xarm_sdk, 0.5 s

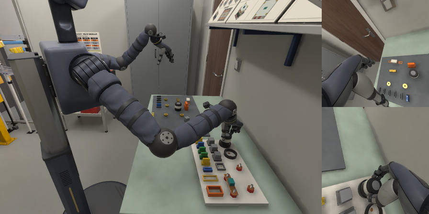R 585 -471 74, -1 -1 -100, 99 15 -1, 41, tips 15 18 124, 24 74 126, 6 74 125, -10 43 56, -22 42 51. L 616 69 340, 0 0 -100, -100 0 0, 96, tips 15 12 123, 21 -106 124, 4 -106 125, -13 -107 122, -28 -104 102. Base. Camera -74 -816 572, 53 72 -45, 81 -59 0
right.set_servo_cartesian([585.2, -470.9, 73.7, -179.6, 0.3, 98.4])
right.set_gripper_position(361)
right.move_thumb(14.9, 18.2, 124.3)
right.move_index(23.6, 73.6, 125.5)
right.move_middle(6.1, 74.4, 125.0)
right.move_ring(-10.0, 43.0, 55.8)
right.move_little(-22.0, 42.3, 50.8)
left.set_servo_cartesian([615.5, 69.4, 339.6, 180.0, 0.0, -90.0])
left.set_gripper_position(850)
left.move_thumb(15.0, 12.0, 123.1)
left.move_index(21.1, -105.6, 124.2)
left.move_middle(4.0, -106.2, 125.3)
left.move_ring(-12.6, -106.9, 121.5)
left.move_little(-28.1, -104.4, 102.2)
base.move(0.0, 0.0, 0.0)

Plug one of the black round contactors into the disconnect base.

right.set_servo_cartesian([584.7, -470.2, 61.0, -179.6, 0.3, 98.5])
right.set_gripper_position(222)
right.move_thumb(17.9, 54.8, 112.1)
right.move_index(22.0, 54.5, 120.5)
right.move_middle(5.6, 56.4, 119.0)
right.move_ring(-10.3, 42.4, 56.0)
right.move_little(-21.5, 41.9, 51.1)
left.set_servo_cartesian([615.2, 69.7, 339.7, 180.0, 0.0, -90.0])
